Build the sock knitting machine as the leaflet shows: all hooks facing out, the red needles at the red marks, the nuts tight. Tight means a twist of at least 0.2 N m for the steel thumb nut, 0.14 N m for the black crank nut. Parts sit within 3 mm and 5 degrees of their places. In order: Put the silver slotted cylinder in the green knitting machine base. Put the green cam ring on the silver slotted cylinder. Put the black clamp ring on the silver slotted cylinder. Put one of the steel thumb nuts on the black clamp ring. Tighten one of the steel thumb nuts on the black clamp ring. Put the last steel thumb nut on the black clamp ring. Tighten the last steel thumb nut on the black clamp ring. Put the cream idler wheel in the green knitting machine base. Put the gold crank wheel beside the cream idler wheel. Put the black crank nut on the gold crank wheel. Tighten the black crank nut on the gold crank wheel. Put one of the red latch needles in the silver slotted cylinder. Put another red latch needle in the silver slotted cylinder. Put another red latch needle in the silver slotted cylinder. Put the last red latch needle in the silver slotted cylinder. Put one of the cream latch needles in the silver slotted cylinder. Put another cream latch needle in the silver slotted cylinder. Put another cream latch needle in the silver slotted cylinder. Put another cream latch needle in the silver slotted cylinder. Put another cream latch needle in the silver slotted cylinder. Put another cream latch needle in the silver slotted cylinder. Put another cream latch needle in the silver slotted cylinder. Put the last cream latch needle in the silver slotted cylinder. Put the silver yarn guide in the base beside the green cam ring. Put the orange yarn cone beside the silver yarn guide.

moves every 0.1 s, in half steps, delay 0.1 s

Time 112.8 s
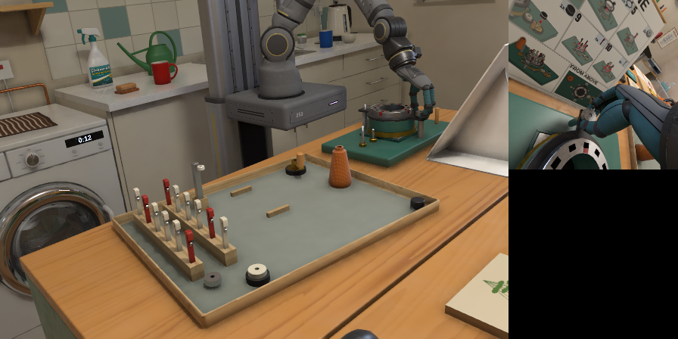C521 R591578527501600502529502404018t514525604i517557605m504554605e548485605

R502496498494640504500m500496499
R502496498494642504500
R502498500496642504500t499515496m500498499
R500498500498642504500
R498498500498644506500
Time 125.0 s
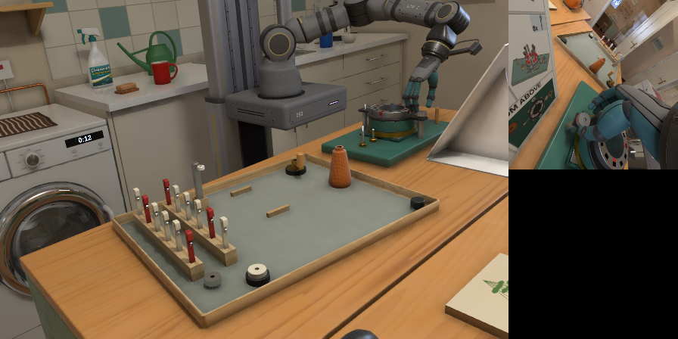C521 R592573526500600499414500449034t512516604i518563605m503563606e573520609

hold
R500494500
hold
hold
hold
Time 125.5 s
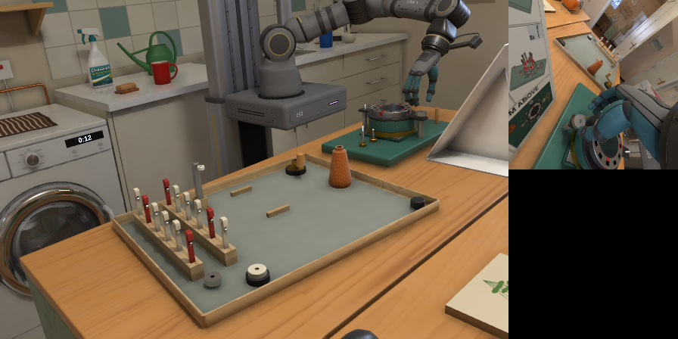C521 R592570527500600499414500449034t512516604i518563605m503563606e573518609

hold
B500495500
B500485500
B500474500
B500464500
B500455500
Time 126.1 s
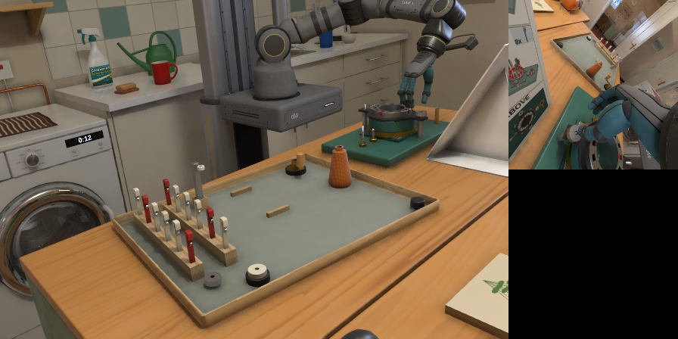C521 R587570522500600499414499449034t512516604i518563605m503563606e569518606

B500446500
B500439500
B500434500
B500431500
B499429499
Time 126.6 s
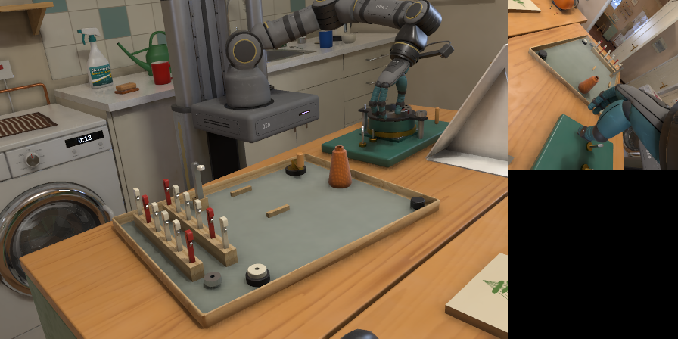C521 R565570502500600499414500449034t512516604i518563605m503563606e548518587

B499429499
B500431500
B500435500
B500441500
B500448500
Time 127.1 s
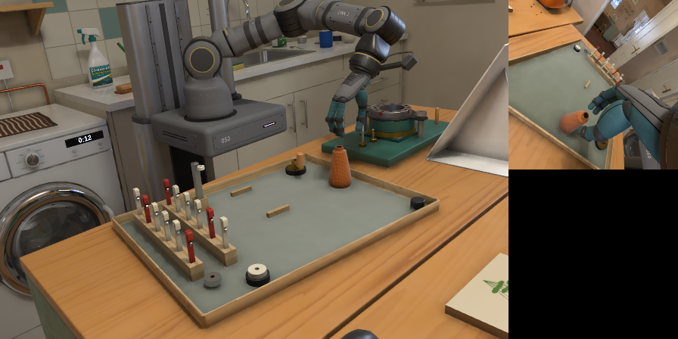C521 R538570478500600499414500449034t512516604i518563605m503563606e521518563

B500456500
B500465500
B500475500
B500486500
hold
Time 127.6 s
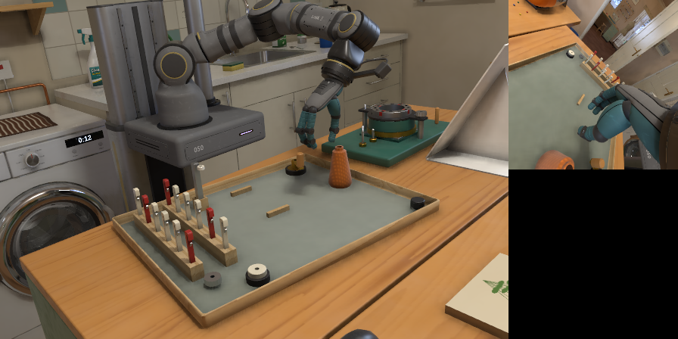C521 R524570465500600499414500449034t512516604i518563605m503563606e505518549

hold
hold
hold
R489492487500498500500
R478482471500496500500
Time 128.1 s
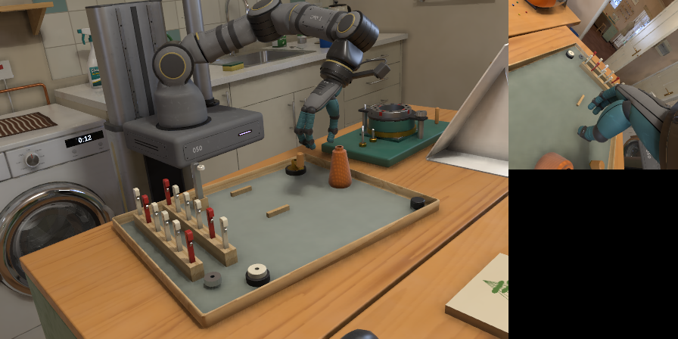C521 R524570465500600499414500449034t512516604i518563605m503563606e504518548

R459478442500490500500
R441482417500486500500
R426488396500480500500
R419494384500476500500
R413498379500474500500
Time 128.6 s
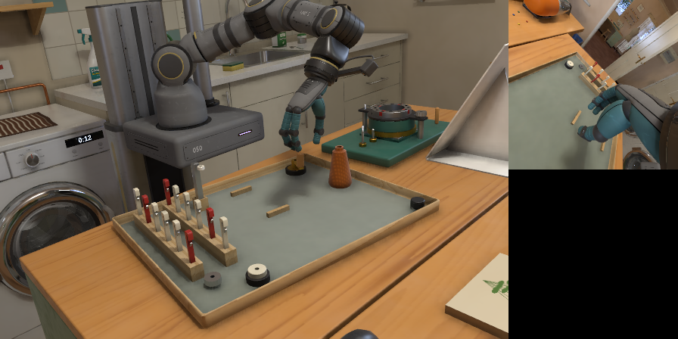C521 R515566452500600500418500442034t512516604i518563605m503563606e503515542

R413502377500472500500
R411502375500470500500e471496419
R411502373498468500500
R411502371498468498500
R409502371498468500500
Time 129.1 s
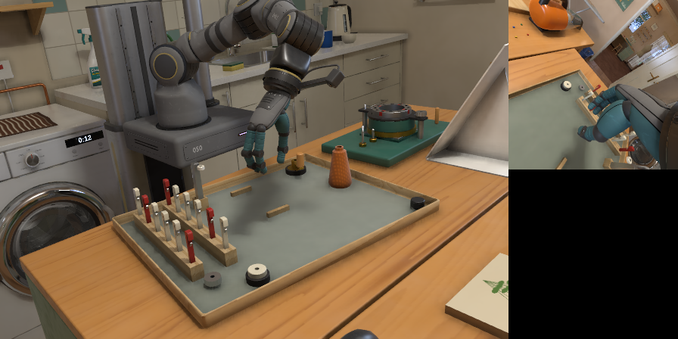C521 R497566429500600500431500428034t512516604i518563605m503563606e498513527

R411506373498470498500
R415514379498470500500
R424536390498472498500
R435564406500474498500
R450594427500478498500
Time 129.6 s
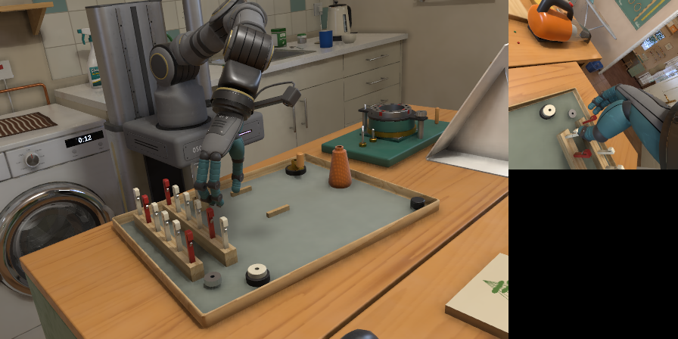C521 R481569405500600500446500416034t512516604i518563605m503563606e486515508

R463610446500480498500
R478606467498484498500
R489588483
R498558494498494500500
hold
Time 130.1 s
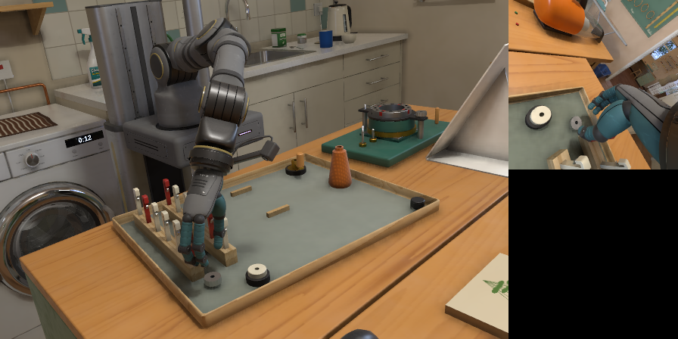C521 R474587397500600500456500410034t512516604i518563605m503563606e478525498

hold
hold
hold
hold
R500516500
R498532500
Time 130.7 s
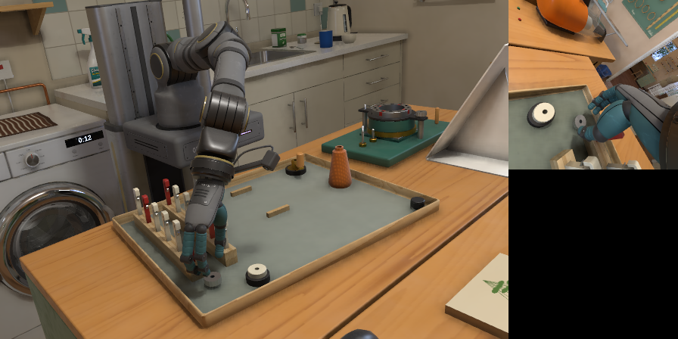C521 R475589397500600500457500410034t512516604i518563605m503563606e478526498

R498544500
R498544500
R498532500
hold
hold
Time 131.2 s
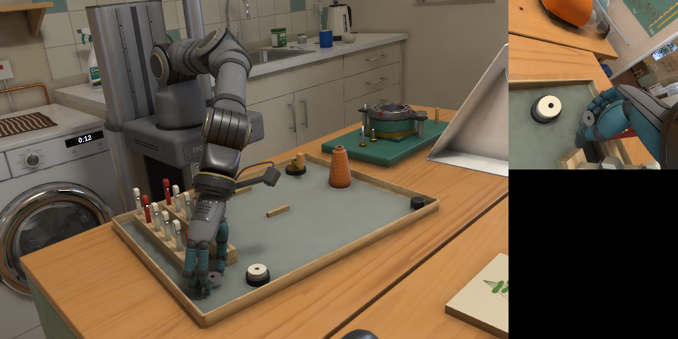C521 R474596397500600500457500410034t512516604i518563605m503563606e478530497

Rt501502501i500497500m500497500
Rt501504501i500495500m500494500
Rt500504500i500495500
Rt500506500i500494500m500494500
Rt500506500i500494500m500494500
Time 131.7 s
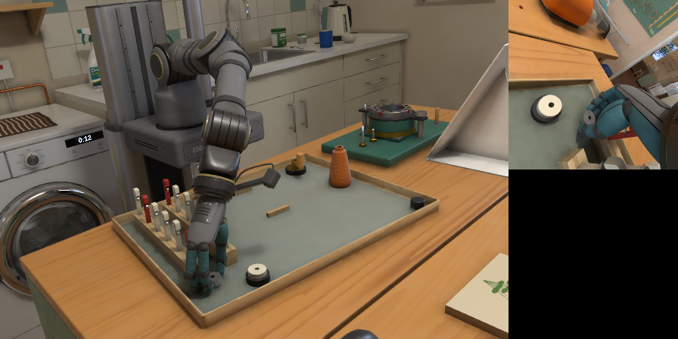C521 R474596397500600500457500410025t513520605i518558605m503557606e478530497

Rt500505500i500494500m500494500
Rt500500499i500500499
Rt500505499i500496499m500499499
Rt501511497i500494498m500498498
Rt501512497i500493498
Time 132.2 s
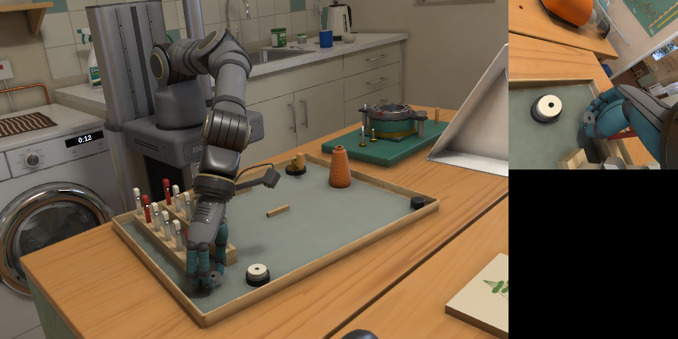C521 R474596397500600500457500410020t513521605i518555605m503553606e478530497

Rt501510498i500495499
Ri499494499
hold
R500498500500498498500t500508498
R500474502500494498500
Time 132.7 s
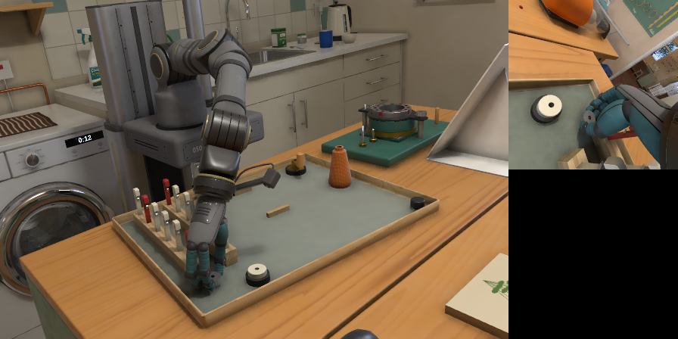C521 R474596397500600500457500410019t513523605i518555606m503554605e478530497

R502444504500488500500e507462512
R509406512500476500500t501509498i500493498
R515382521500464500500
R522372539500454500500t501510498
R529378556500448500500t501511497i499493498m501496499
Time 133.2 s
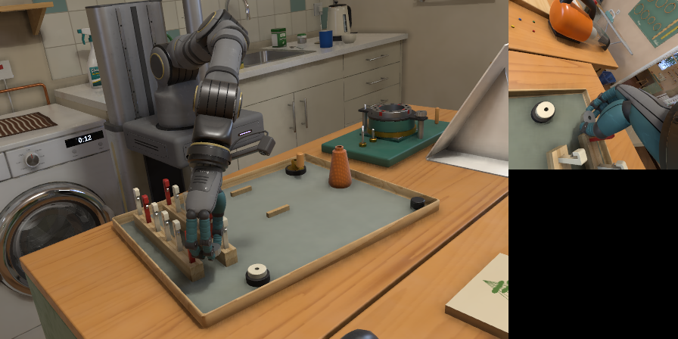C521 R476582398501600499469500405019t513522605i518555606m503554605e479521500

R540406574500446502500t501512497i499492498
R547438589500446500500
R558470607502442500500
R567490620502436500500
R574500632502430502500
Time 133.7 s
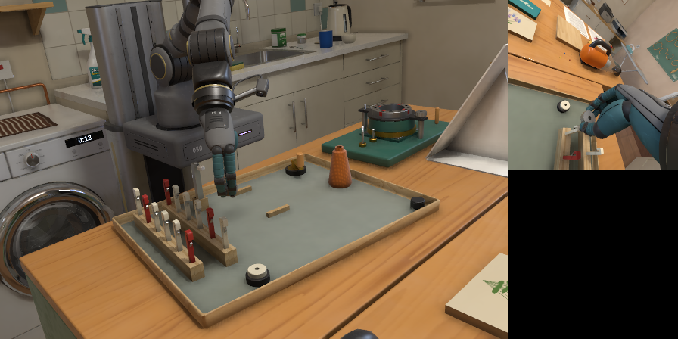C521 R484567414501600499505499400019t513523605i518555606m504554606e476498513

R574504638500426502500
R574504638500422500500
R572502638502420500500
R574502638502418500500
R574502636502416500500
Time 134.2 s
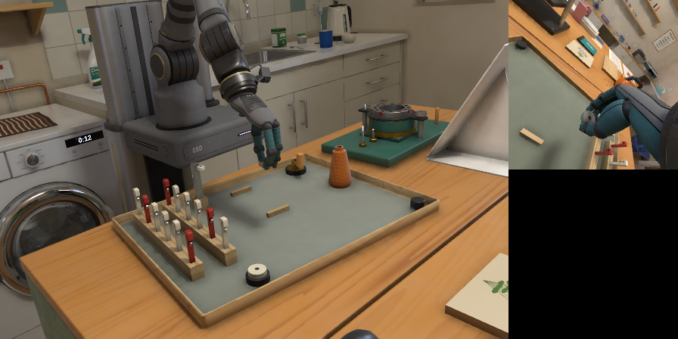C521 R498567440500600499553499415019t513523605i518555606m504554606e463482525

R574502638502416500500e468478532
R574502638502414500500
R576504638502414500500
R576504638502414500500
R574506634502416498500
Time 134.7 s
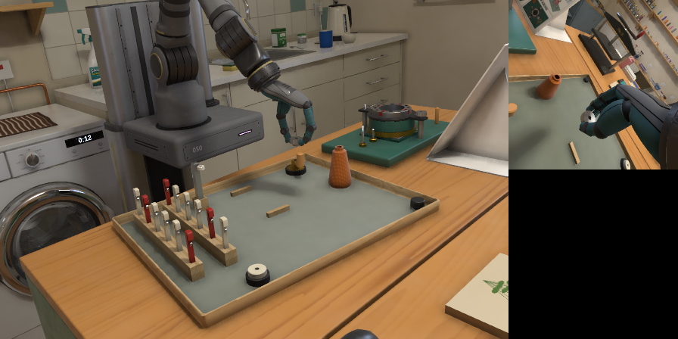C521 R513567466500600499590500457019t513523605i518555606m504554606e456478531

R572504632502416498500
R570502632502416500500
R570498636502416500500
R572498640502416500500
R572498642502418500500
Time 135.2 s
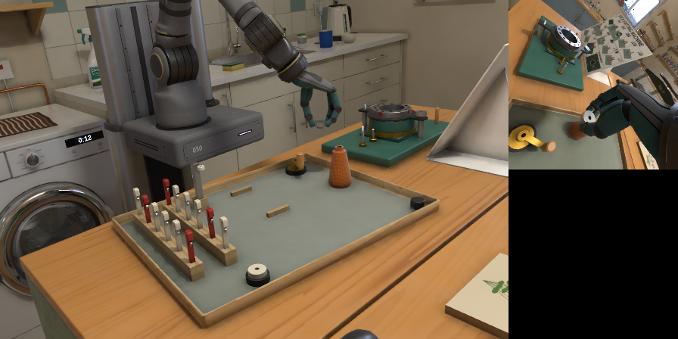C521 R528567492500600499599500512019t513523605i518555606m504554606e457477534

R572500640502420500500
R574500638502422500500
R572502636502426500500
R572500634502428500500
R570502632500430500500
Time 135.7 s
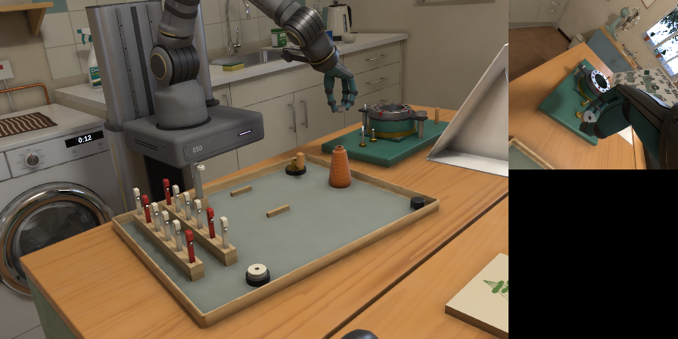C521 R542567519500600500579500561019t513523605i518555606m504554606e464479533

R572504632500434500500
R572504632500438498500
R571506630502442498500e575544516
R565510619502450500500
R554516603502460500500
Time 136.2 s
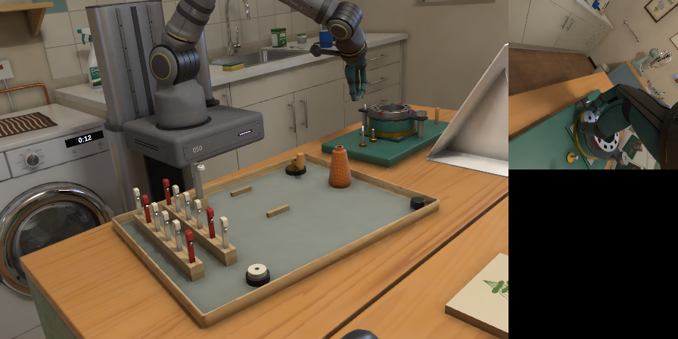C521 R557567544500600500546500589019t513523605i518555606m504554606e477486533

R540524574500472500500
R527526549500482498500
R515522525
hold
hold
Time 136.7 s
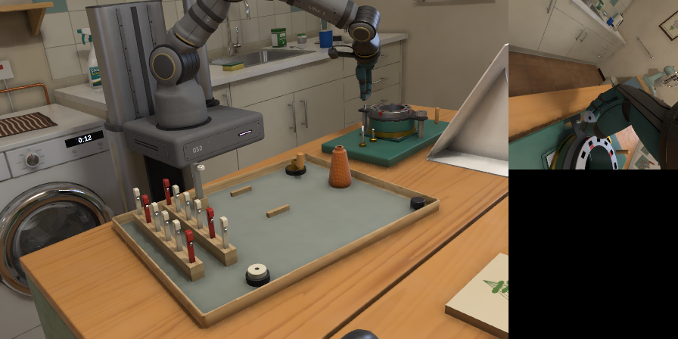C521 R564571557500600500531500595019t513523605i518554606m504554606e487493536

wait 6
R498500498
hold
hold
hold
R498506500504500502500
R498510500506500504500
hold
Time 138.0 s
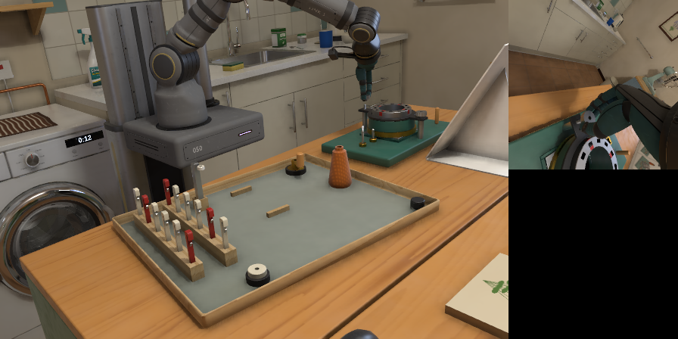C521 R564571557500600500531500595019t513523605i518554606m504554606e487493536

R500508498504500502500
R500514498
R500522498
R500522500
hold
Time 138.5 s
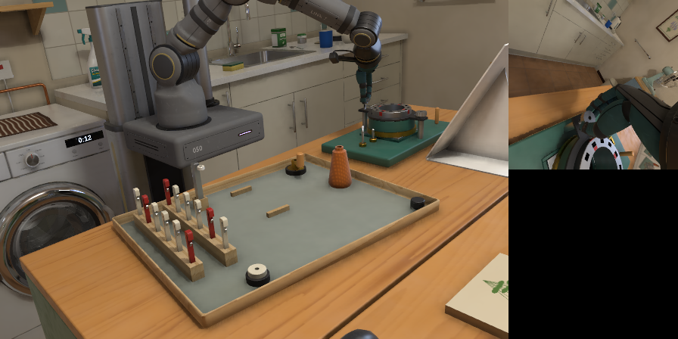C521 R564574557499600503531497595019t513523605i518554606m504554606e489495535

Rt502511497i500492497m500496498
hold
hold
hold
R500506498
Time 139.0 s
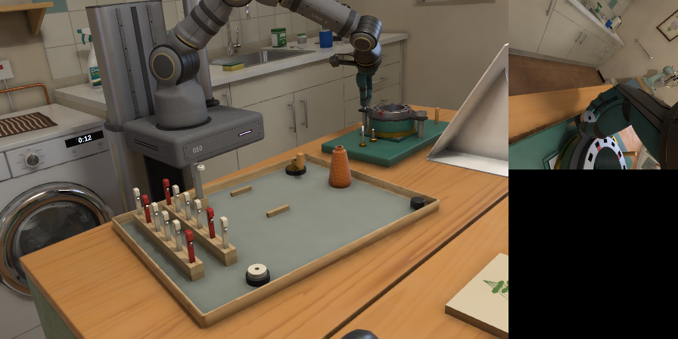C521 R564575557499600503531497595019t514522605i518554605m503553605e489496535

R500510498
hold
R500506498500506500500
R500502500500542502500
R500502500500584502500
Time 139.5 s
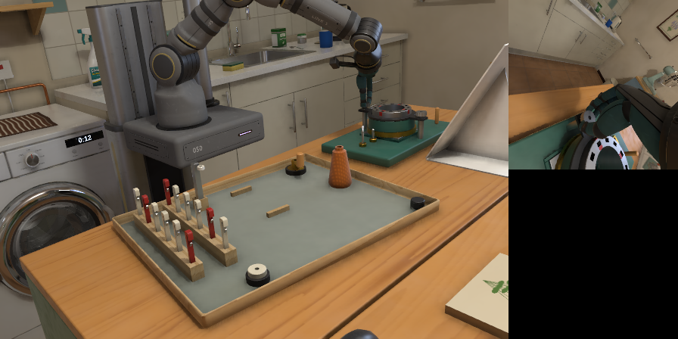C521 R564576557499600503531497595019t514523605i518554605m503553605e489496534

R500502500498620504500
R500502500498636504500t500510498i499494499m500498500
R500502498498634504500t500511497i499493498
R500504498498628502500t501512497
R500504496498618502500m500497499
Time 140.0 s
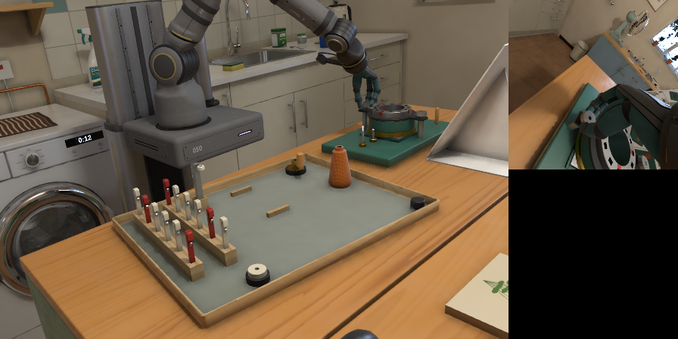C521 R564577557498600503585500553019t512522605i518554605m503554605e480486542

R500504498498610502500
R500502498498602502500e484506641
R500504498498604502500
R502502496496612502500e490554669
R502500496494624502500
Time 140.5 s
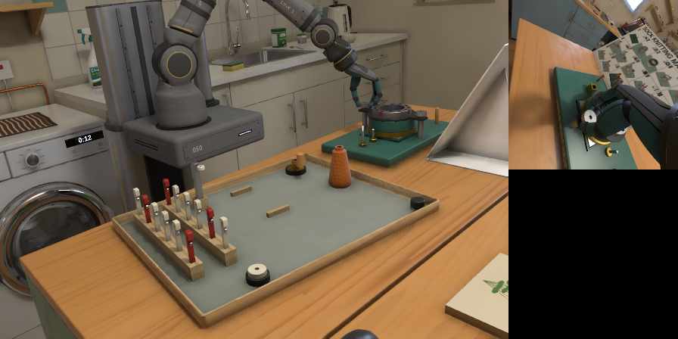C521 R564577557497600505598504481018t513523604i518555605m503554605e476484565

R502498496492634502500
R502496498492642502500
R502498498492644502500
R500498498494646504500
R498500498494646504500
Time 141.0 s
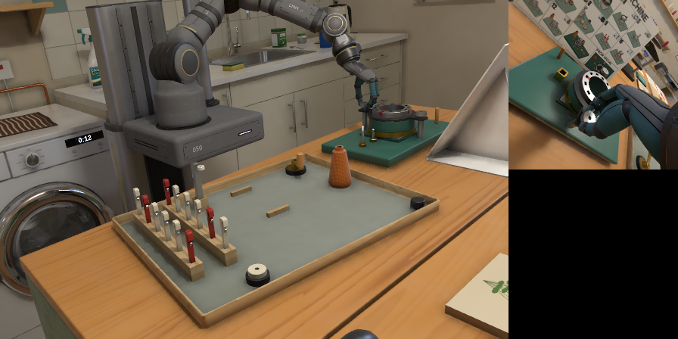C521 R565577557499600505548505412019t513522605i518554605m503553605e479502593

R498500498494646506500
R496502498496646506500
R496502498496628508500t502507499i500496499m500497499
R494500498498588506500t501501500i500499500m500499500
R494500498498548506500t501498500i500501500m500500499
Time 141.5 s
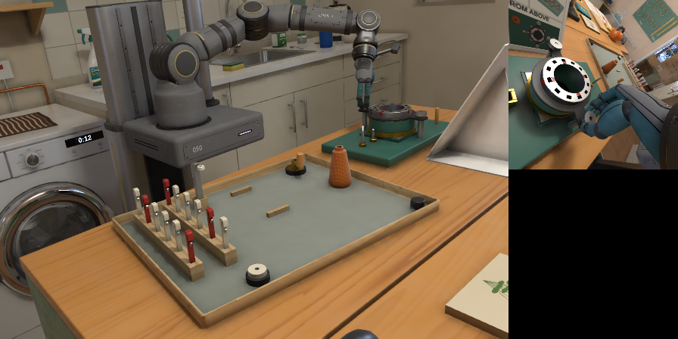C521 R565577557501600504456504411019t511523604i518554605m503555606e496521585

Rt501498500m500501500
Rt501498500i500502500m500502500
Rt500498500i500502500m500503500
Rt500494500i500507500m500508500
Rt501495500m501506500
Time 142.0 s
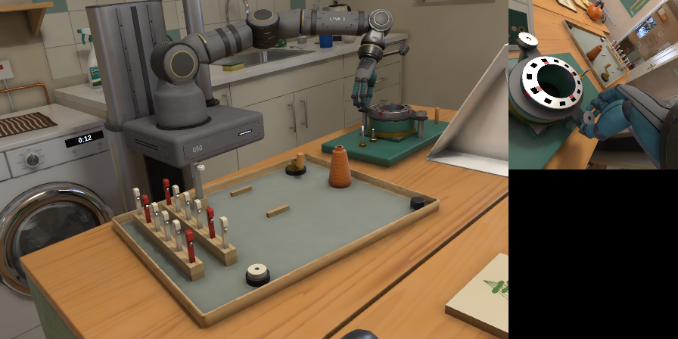C521 R564576557499600503438502422024t512520605i518557605m503557606e501525578

Rt501498500
Rt501500500
Rm500500499
Ri499500500
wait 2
R500498500502456498500
R502496500502412496500
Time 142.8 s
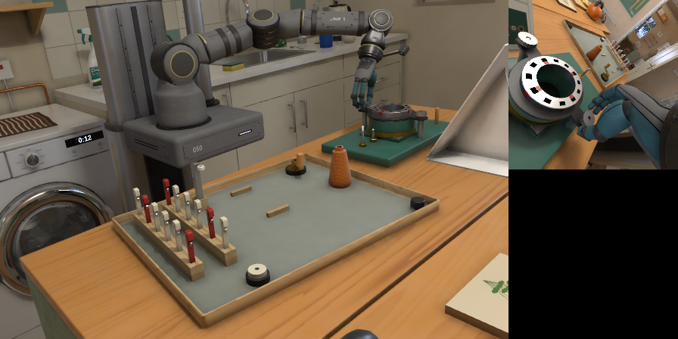C521 R564576557499600503438502422034t513516605i517563605m503562605e501525578

R500496500502374494500e402424604
R498496500500358494500
R496496498500352494500
R496496498500350494500
R496498498500350494500
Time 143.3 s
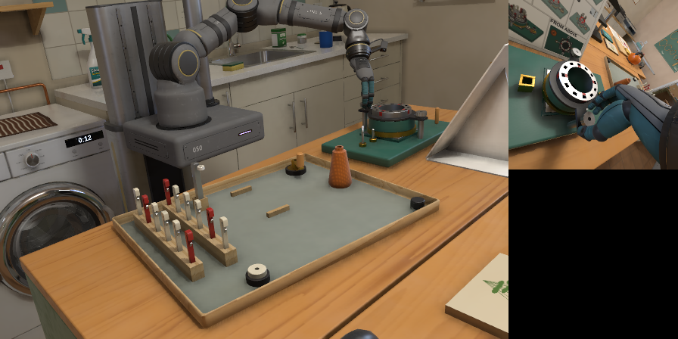C521 R565576557500600505505505400034t513516605i517563605m503562605e485512593

R496502498500352494500
R494506500500356494500
R496506502500362494500
R498500502502372492500e498418328
R502496502502384492500m500503501
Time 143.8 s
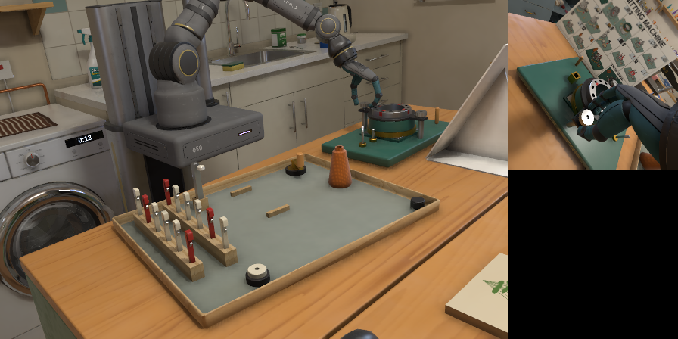C521 R564576556497600504586505448033t513516605i517563605m503560604e476489580

R504494502502392492500m500504502e507472345
R504492498502392492500m500504502
R504490498504388492500m500502501
R506490500506378492500m500500499e530524390
R506492500506368492500m500499499
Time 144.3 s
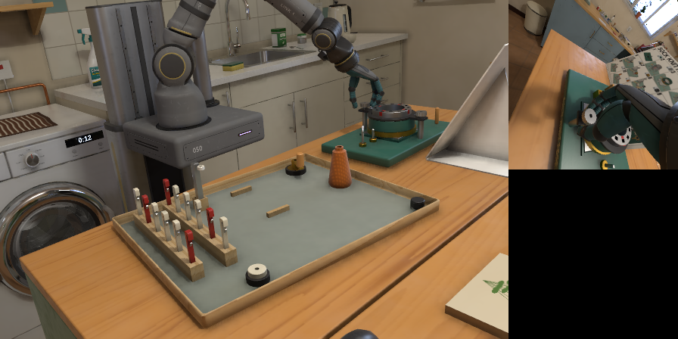C521 R563577557497600502598503521035t513516605i517563605m503564606e477483550

R504492500508358494500
R502496500508354494500
R502498498506352496500
R500502496500352496500
R498506494496368496500t500505500i500495500m500496500
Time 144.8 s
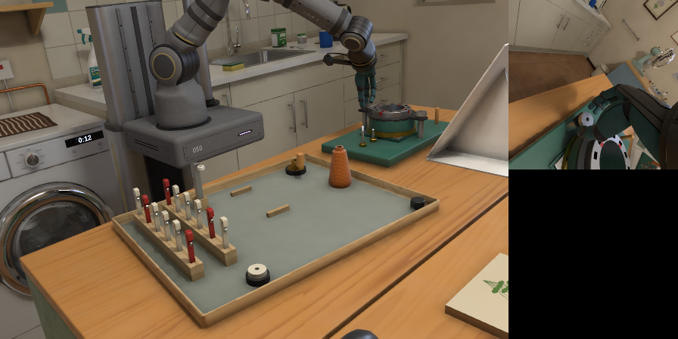C521 R565575557499600503542498591034t513516605i517563605m503563605e488494536

R498506494496410496500m500495500
Rt500505500i500494500m500495500
Rt500505500i500494500m500495500
R498502500500494500500t500505500i500494500m500495500
Rt500500499i500499500m500495500
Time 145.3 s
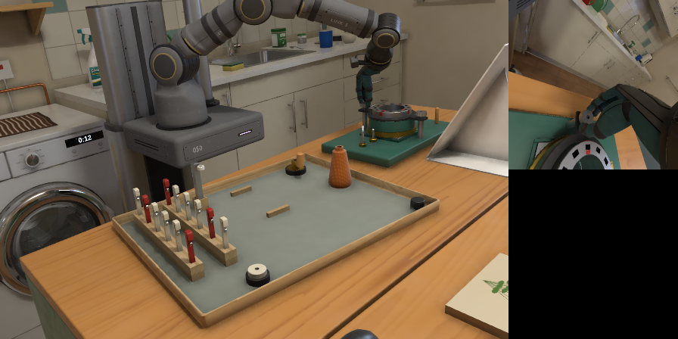C521 R565576557500600500484500599023t513521605i517557606m503557605e497506535

Rt500499499m500495500
Rm500495500
R500502498500516500500t500505500i500494499m500500499
R502502498500558500500t501510498i500491498m500500499e468450500
R500500498500600500500t501511498m500499499
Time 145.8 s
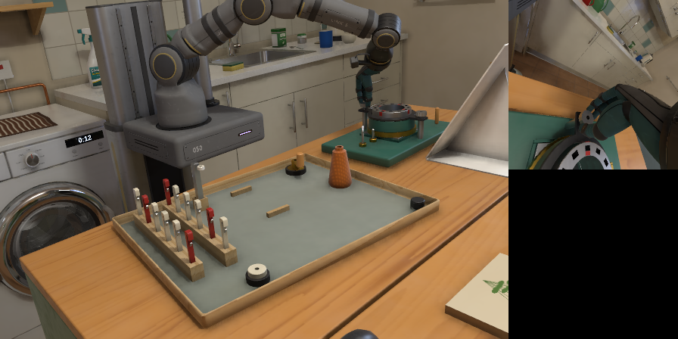C521 R565576557500600500487500599020t513521604i517556606m503552605e497506535

R500500498500630500500t501511498i500492498
R498502498500642500500
R498502498500646500500t503513497m500498499
R498502498500644500500t504514496i499492497
R496502498500636500500t504515496
